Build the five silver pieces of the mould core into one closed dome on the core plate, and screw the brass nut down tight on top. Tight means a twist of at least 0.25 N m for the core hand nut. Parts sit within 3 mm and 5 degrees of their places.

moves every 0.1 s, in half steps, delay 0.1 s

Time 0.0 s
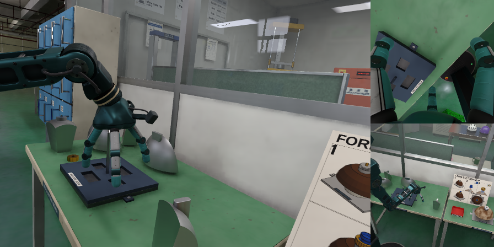C510 R464553378510600500431507428148t500416653i573542653m427542653e382504349

hold
R500484500t500506500i495497500m505497500
R500460500t500512500i490494500m510494500
R503448495503498488500t500511500i490494500m510494500
R505452484507496474500t500509500i491495500m509495500
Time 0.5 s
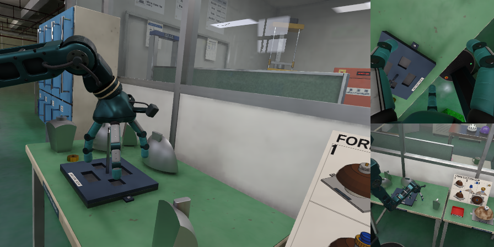C510 R464548378511599500431508428133t500425653i565537653m435537653e383504349

R506462471509494459500t500506500i491495500m509495500
R510466464509492447500t500505500i491495500m509495500
R511464455507492441500t500505500i491495500m509495500
R515460448504492439500t500507500i491495500m509495500
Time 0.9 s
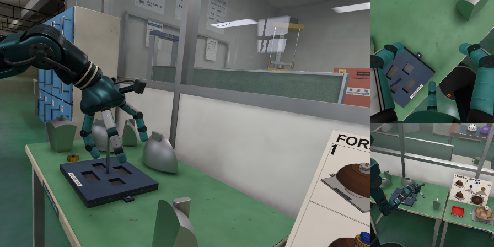C510 R466539372541591507441532426111t500434653i554531653m446531653e371507345

R519454434495494443500t500508500i490494500m510494500
R525450419483494450500t500508500i490494500m510494500
R524460417470494473500t500508500i490494500m510494500
R519482425456498499500t500508500i490494500m510494500
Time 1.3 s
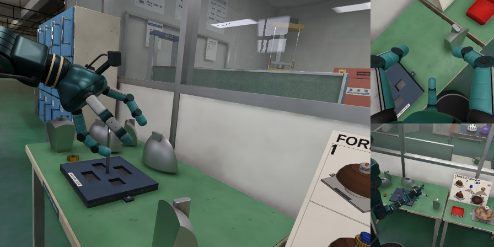C510 R471529358571570505460546421087t500443653i542524653m458524653e359508342

R516502442453502521500t500508500i491495500m509495500
R511516462453506535500t500510500i495497500m505497500
R504522477460508536500t500512500i497498500m503498500
R500520488467508532500t500501499i497498499m503498499
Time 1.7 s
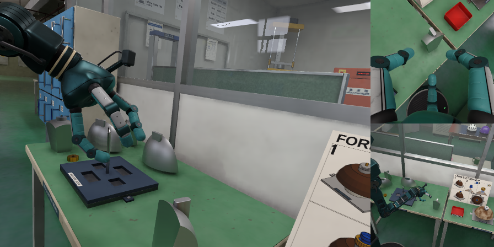C510 R474530346559578480455512411065t500455653i533519653m467519653e367507342

R499514495480504521500t500510497i485491495m515491495
R499504497491502511500t500504500i499500500m501500500
Rt500508499i494496498m506496498
R498500499500500500500t500500501i507504502m493504502
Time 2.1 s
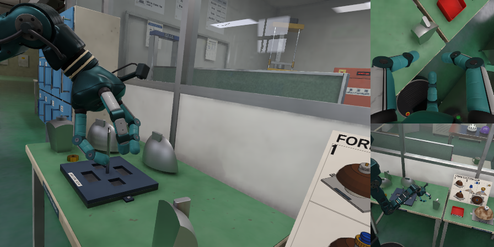C510 R473532345548582468452494412048t500463652i526515651m474515651e375506343

hold
hold
B500500503
B500500510
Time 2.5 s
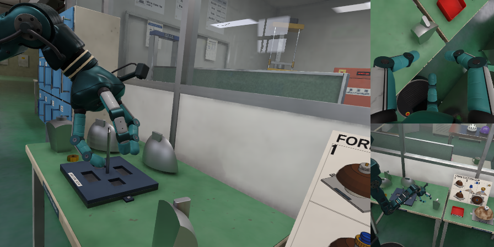C510 R473532345548582469452495412056t500463652i531518652m469518652e375506343

B500500520
R501500503 B500500531
B500500541
B500500550
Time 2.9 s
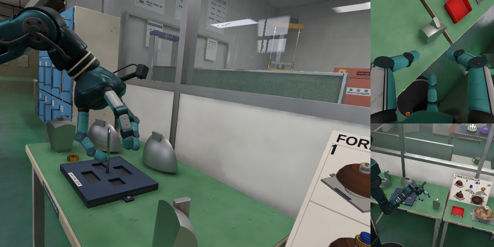C510 R472532353550582472458495409056t500463652i531518652m469518652e374506345

R499500502 B500500557
B500500565
R499500502 B500500571
B500500577
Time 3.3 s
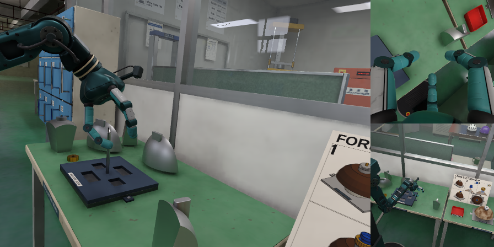C510 R467532376554582481474495404056t500463652i531518652m469518652e372506350

B500500580
B500500583
B500500584
B500500585
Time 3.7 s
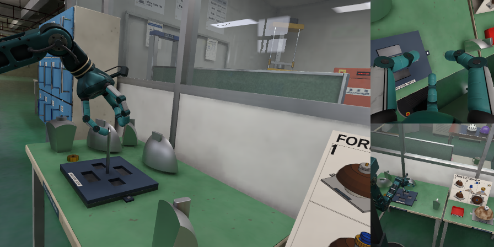C510 R454532405557582494497495400056t500463652i531518652m469518652e367506357

B500500583
B500500581
B500500577
B500500573
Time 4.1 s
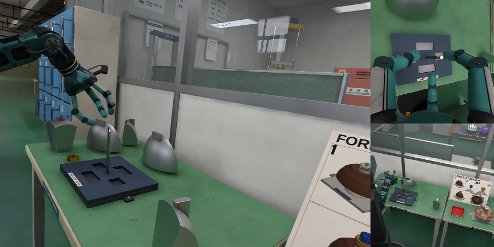C510 R434532429557582508521495402056t500463652i531518652m469518652e361506363

B500500566
B500500559
B500500551
B500500542
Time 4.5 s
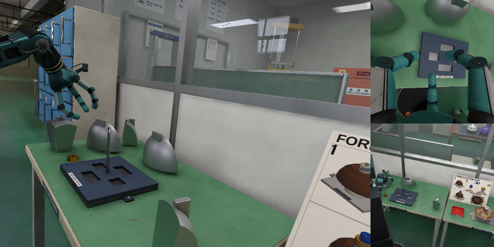C510 R414532445555582518539495408056t500463652i531518652m469518652e355506367

R501500498 B500500532
B500500522
R503500499 B500500512
R503500499 B503500504
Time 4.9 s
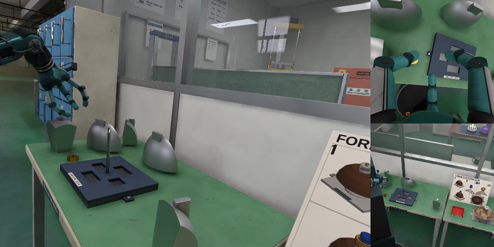C510 R404532451553582523546495412056t500463652i531518652m469518652e351506368

B513500500
R502500501 B528500499
B542500499
B553500500
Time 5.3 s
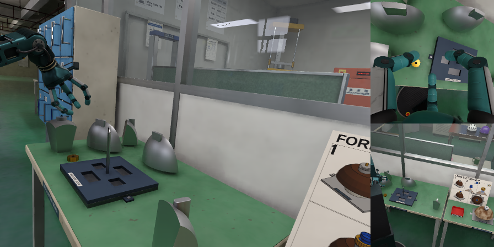C510 R405532457553582524547495412056t500463652i531518652m469518652e352506373

B559500500
B563500500
B562500500
B557500500
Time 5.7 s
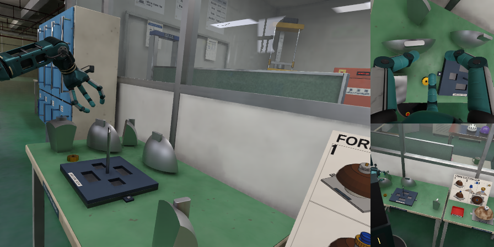C510 R409533483553582523547495412056t500463652i531518652m469518652e356506396

B548500500
B537500500
B524500500
hold
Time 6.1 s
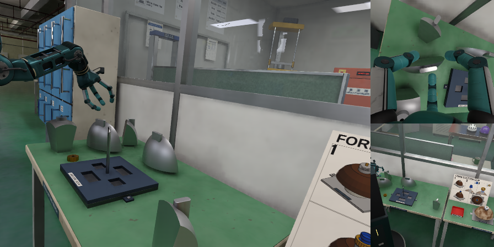C510 R412533502553582523547494412056t500463652i531518652m469518652e359506417

hold
hold
hold
hold
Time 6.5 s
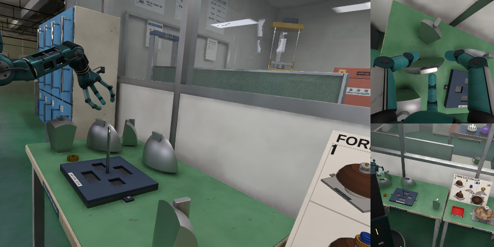C510 R412532502553582523547495412056t500463652i531518652m469518652e359506419

hold
R501510503488502497500
R502516497474504496500
R502526497462506493500
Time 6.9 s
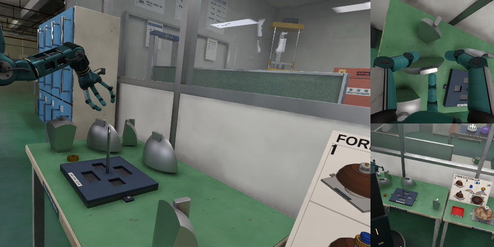C510 R413534502554582518546489412056t500463652i531518652m469518652e360506420

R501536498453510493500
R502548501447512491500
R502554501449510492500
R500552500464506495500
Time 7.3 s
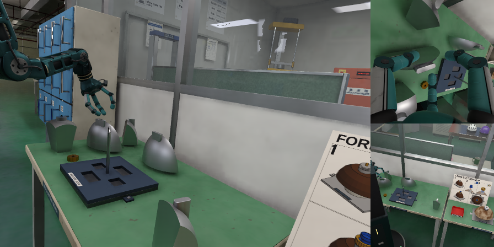C510 R413542501559580486538457418056t500463652i531518653m469518653e362502432

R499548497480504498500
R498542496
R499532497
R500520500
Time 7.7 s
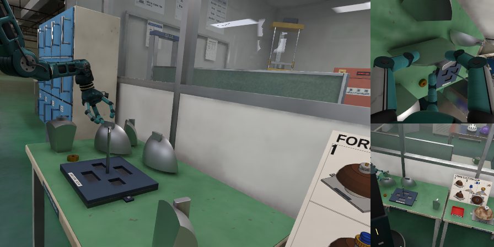C510 R413551500560576474535446424057t500463652i531518653m468518653e363499440

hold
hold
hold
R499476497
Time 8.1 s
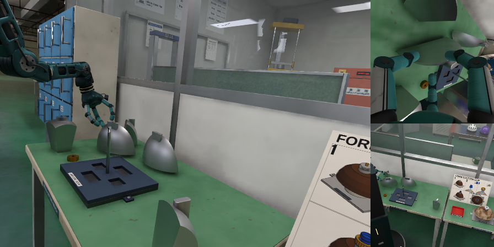C510 R413553500559576474536446423057t500463652i531518653m468518653e363499439

R502454497503498499500
R511450493513494501500
R521460485527490502500
R531468476541486501500
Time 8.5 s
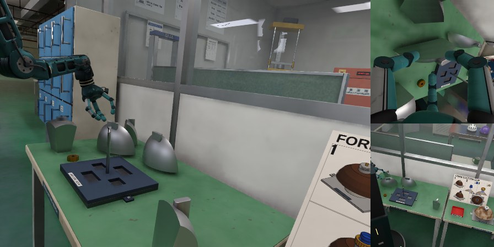C510 R415545499560578481538452421057t500463652i531518653m468518653e363500437

R538470472551482500500
R541472466555480498500
R544472466556480496500
R545474468554480495500
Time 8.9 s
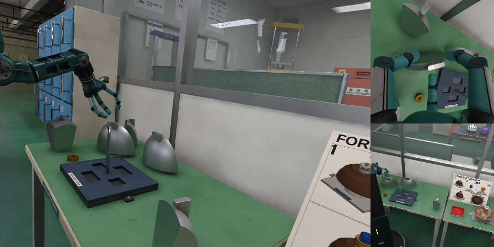C510 R422539494559578518549482415057t500463652i531518653m468518653e360506419

R545476468548482494500
R543484472533488492500
R537494478516494493500
R522506490494502494500
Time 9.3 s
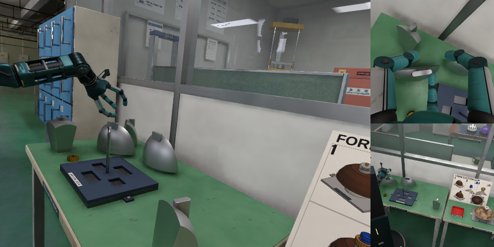C510 R431534489559566546558504419057t500463652i531518653m468518653e356507409

R513512498480506498500
R503510502482506499500
hold
R498502499497500501500
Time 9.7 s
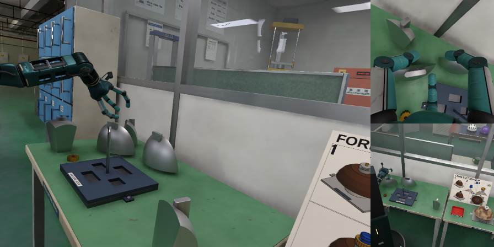C510 R433536488561569538556496417057t500463652i531518653m468518653e358507410

hold
hold
R497508505486504501500
R494516510471508501500
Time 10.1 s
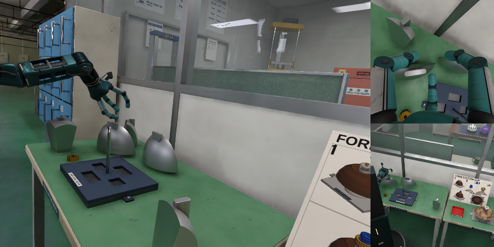C510 R433536488561570537556495417057t500463652i531518653m468518653e358507410

R490520517457514502500
R484526519447518503500
R481528519442520503500
R481530519443520501500
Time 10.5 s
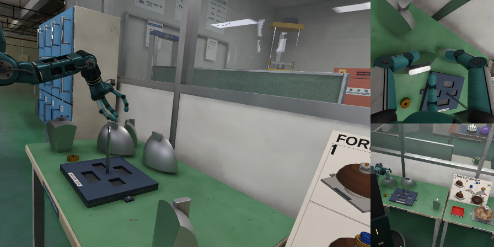C510 R431542490562578506548468418057t500463652i531518653m468518653e363506419

R485532514458516500500
R489536510474508501500
R495538501487504502500
R498534499
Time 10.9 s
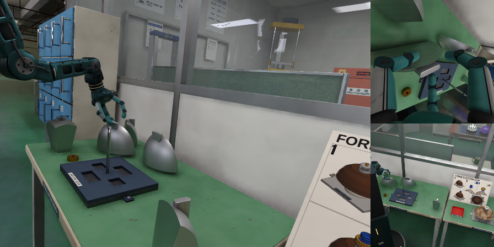C510 R428549492561576479540447425057t500463652i531518653m468518653e367501433

R500520500
hold
hold
R500500500
Rt500502500i497499500m503499500
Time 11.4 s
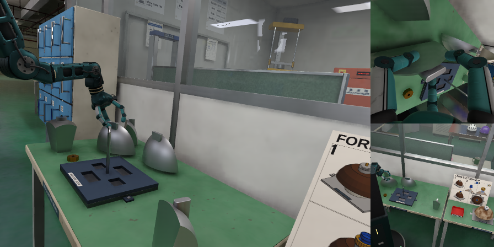C510 R428552492561576478540447426057t500463652i531518653m468518653e368501434

R501502498t500505500i496497500m504497500
R501504498m504497500
R501504498500498500500t500504500i496497500m504497500
Rt500504500i496497500m504497500
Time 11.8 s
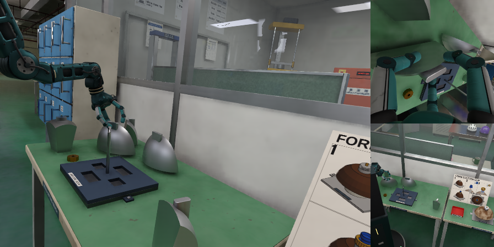C510 R428553492561576478540447425049t500467652i528516652m472516653e368501434

Rt500504500i496497500m501500500
Rt500504500i496497500
Rt500504500i496497500m499501500
Rt500504500i496497500
